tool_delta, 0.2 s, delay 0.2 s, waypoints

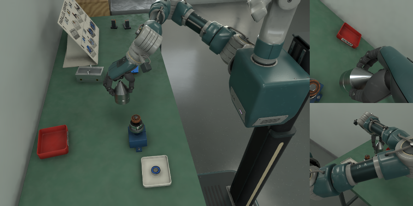R -127 601 697, -1 100 7, -99 0 -13, 47, tips 17 16 125, 24 76 126, 6 79 126, -10 43 56, -22 42 51. Base. Camera 821, 0 69 72, 100 1 0

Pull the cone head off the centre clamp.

R475519524500497500486t501540488i498481496m500477493r500499500l501499501 B500500500
